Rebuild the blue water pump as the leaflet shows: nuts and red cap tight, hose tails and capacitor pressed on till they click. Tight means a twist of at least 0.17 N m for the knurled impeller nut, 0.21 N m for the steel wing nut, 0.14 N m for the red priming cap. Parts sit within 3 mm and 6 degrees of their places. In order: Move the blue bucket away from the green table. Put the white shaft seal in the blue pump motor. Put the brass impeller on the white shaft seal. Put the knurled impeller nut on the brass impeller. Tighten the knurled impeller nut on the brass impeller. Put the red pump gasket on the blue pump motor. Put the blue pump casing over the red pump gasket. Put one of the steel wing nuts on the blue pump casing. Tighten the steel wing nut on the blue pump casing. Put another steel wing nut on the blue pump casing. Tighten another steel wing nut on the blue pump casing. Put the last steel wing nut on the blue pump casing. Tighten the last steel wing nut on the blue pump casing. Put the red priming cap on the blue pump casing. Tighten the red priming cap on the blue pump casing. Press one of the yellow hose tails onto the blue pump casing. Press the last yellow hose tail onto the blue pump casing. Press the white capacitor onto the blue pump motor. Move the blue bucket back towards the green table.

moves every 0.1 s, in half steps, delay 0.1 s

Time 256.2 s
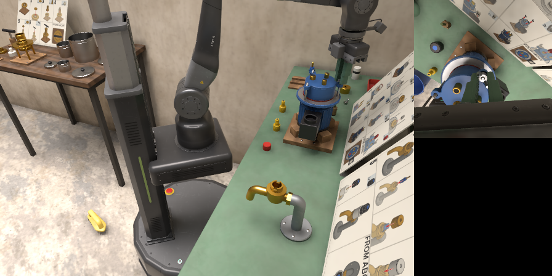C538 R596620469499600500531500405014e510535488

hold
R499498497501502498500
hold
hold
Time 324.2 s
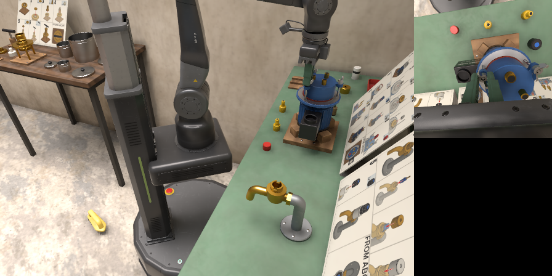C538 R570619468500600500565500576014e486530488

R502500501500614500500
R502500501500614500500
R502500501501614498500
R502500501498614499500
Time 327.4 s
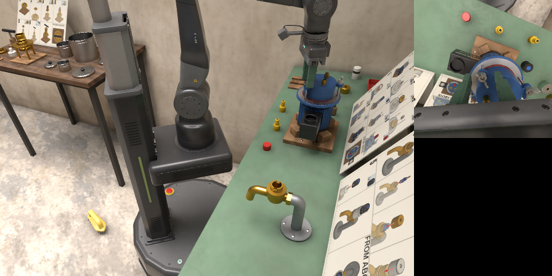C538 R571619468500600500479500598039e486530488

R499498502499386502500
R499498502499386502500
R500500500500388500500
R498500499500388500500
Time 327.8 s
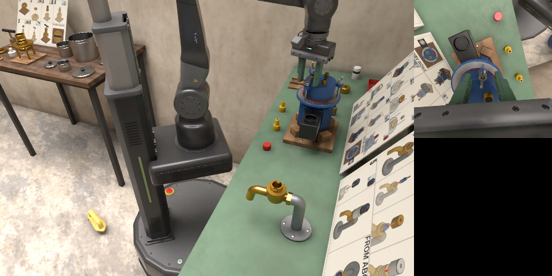C538 R571619468500600500413500549039e486530488

R498500499500386500500
R499500502500386500500
R499498502500388500500
R499498502500388500500
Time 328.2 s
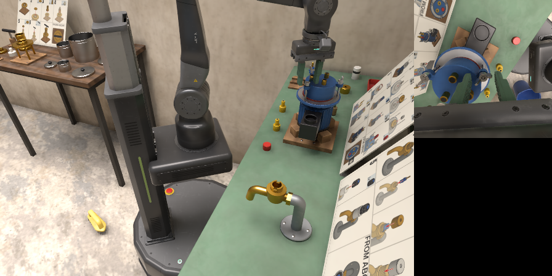C538 R571619468500600500405500467039e486530488

R498500499500386500500
R498500499500386500500
R498500499500396500468
R500500500500434500500
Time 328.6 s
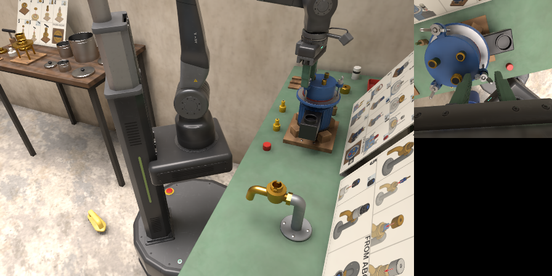C538 R571619468500600500461500408039e486530488

hold
hold
hold
hold
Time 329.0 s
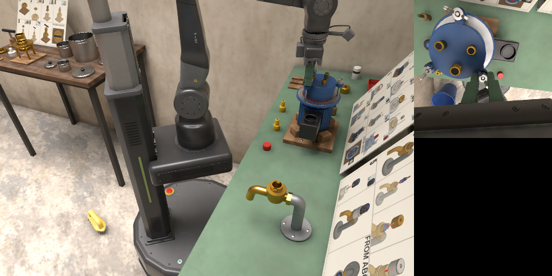C538 R571619468500600499480499402014e486530488

R499498502500508500500
R499500502501546498500
R499500502501590498500
R499500502500610500500
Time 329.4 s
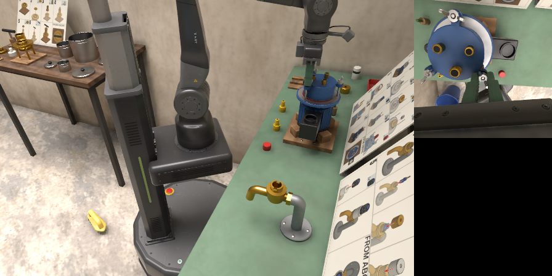C538 R571619468500600499457499409014e486530488

R499500502500614500500
R499500502500614500500
R499500502501614498500
R499500502501614498500
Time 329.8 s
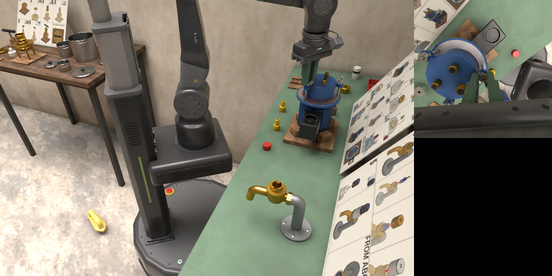C538 R571619468500600499404500472014e486530488

R501500504500614500500
R501500504500614500500
R501500504501614498500
R501500504501614498500
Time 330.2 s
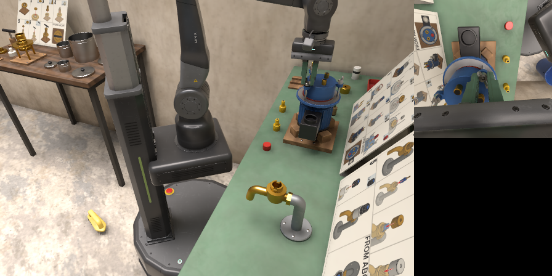C538 R571619468500600499416500554014e486530488

R501500504501614498500
R501500504501614498500
R501500504501614498500
R501500504501614498500
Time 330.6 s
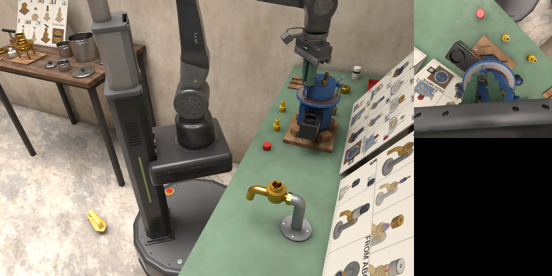C538 R571620468500600499486501599014e486530488

R501500503501614498500
R501500503501614498500
R501500504501614498500
R501500504501612498500
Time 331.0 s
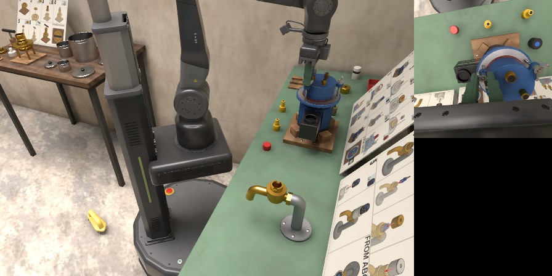C538 R571620468500600500565501576014e486530488

R501500504501612498500
R501500504501614498500
R501500503501614498500
R501500503501614498500
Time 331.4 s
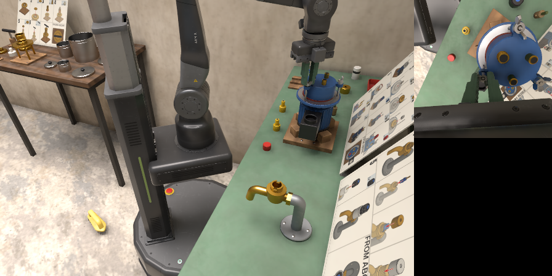C538 R571620468500600499600500501014e486530488

R499500502501614498500
R501500503501614498500
R501500503501614498500
R501500503501614498500
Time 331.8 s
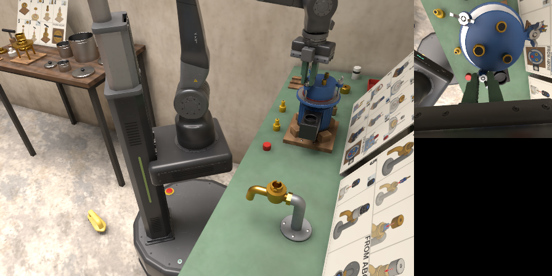C538 R571620468500600500567500426014e486531488

R501500503500606500500
R499500502500566500500
R499500502500524500500
hold
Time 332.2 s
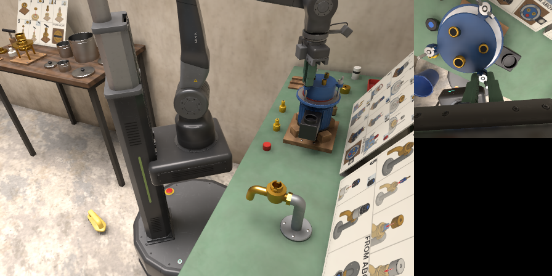C538 R571620468500600500512500401014e486531488

hold
R499500502500496500525
R499500502500484500500
R499500502500448500500
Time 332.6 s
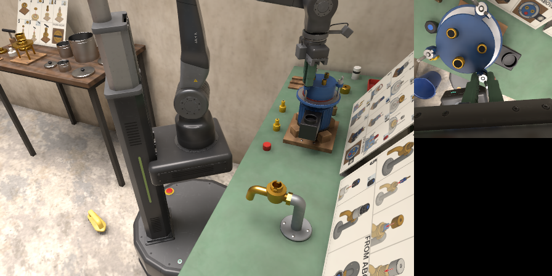C538 R571620468500600500513500401014e486531488

R499500502500408500500
R499498502500390500500
R500498500500388500500
R500500500500388500500
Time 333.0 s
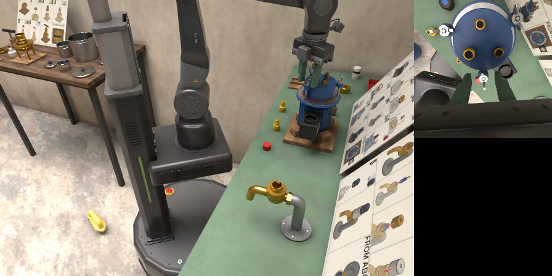C538 R571620468500600500572500431039e486530488

R500502500500386500500
R500500500500386500500
R500500500500388500500
R500500500500388500500
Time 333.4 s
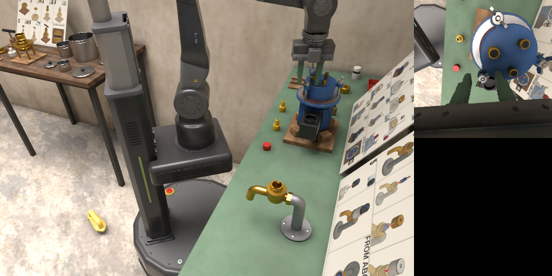C538 R571620468500600499600500508039e486530488

R497500501500386500500
R497498501500386500500
R497498501499388502500
R499498502499388502500
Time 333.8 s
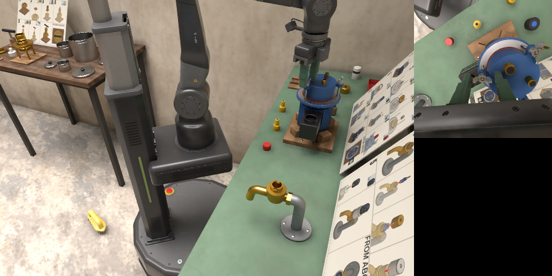C538 R571620468500600500560500580039e486530488

R499500502500388500500
R500500500500386500500
R500500500500386500500
R500500500500388500500
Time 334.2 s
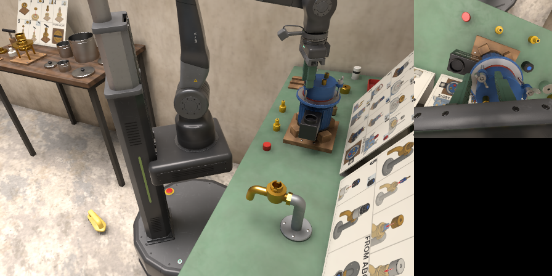C538 R571620468500600500479500598039e486530488

R500498500500388500500
R498498499500388500500
R498500499500386500500
R500500500500386500500
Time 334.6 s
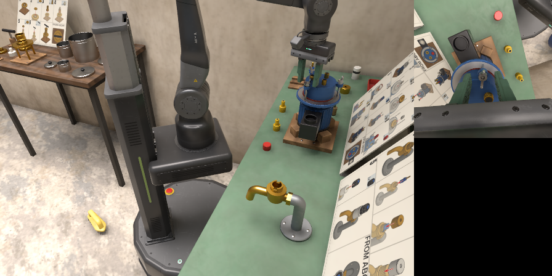C538 R571620468500600500413500550039e486530488

R500500500498388499500
R499500502498388499500
R499500502500386500500
R500500500500386500500
